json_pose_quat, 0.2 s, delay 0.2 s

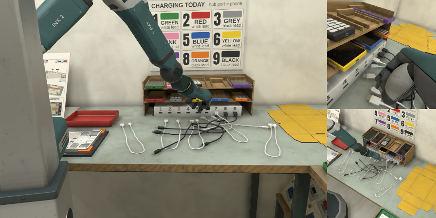R 387 -540 868, 48 -4 -88, -8 -100 0, 0, tips 21 44 85, 16 53 126, 6 44 74. Base. Camera -589 -264 1178, 95 -14 -29, -15 -99 -3
{"arm": {"position": [0.387, -0.540, 0.868], "rotation": [0.009, 0.968, -0.040, 0.249], "gripper": 0.000, "thumb": [0.021, 0.044, 0.085], "index": [0.016, 0.053, 0.126], "middle": [0.006, 0.044, 0.074]}, "base": [0.000, 0.000, 0.000]}

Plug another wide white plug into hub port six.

{"arm": {"position": [0.386, -0.540, 0.868], "rotation": [0.008, 0.968, -0.039, 0.250], "gripper": 0.067, "thumb": [0.016, -0.008, 0.124], "index": [0.015, 0.105, 0.124]}}
